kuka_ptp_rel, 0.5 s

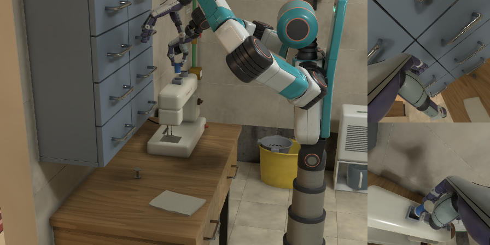R joints 103 54 -80 104 -113 89 -120, 576 -247 359, 0 0 -100, 97 -23 0, 20, tips 15 29 122, 24 63 123, 7 65 122, -8 29 65, -17 31 57. L joints 138 56 -88 94 95 -98 38, 483 278 570, 0 0 -100, -100 0 0, 93, tips 15 10 122, 21 -103 119, 4 -105 123, -13 -106 119, -28 -102 98. Torso joints 397. Camera 34 1845 905, 22 -91 -35, -97 -24 0

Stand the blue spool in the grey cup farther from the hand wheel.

R: PTP_REL {A1 -2.65, A2 0.92, A3 -1.02, A4 1.65, A5 -2.21, A6 -2.30, A7 1.55}
R: GRIP(5.5)
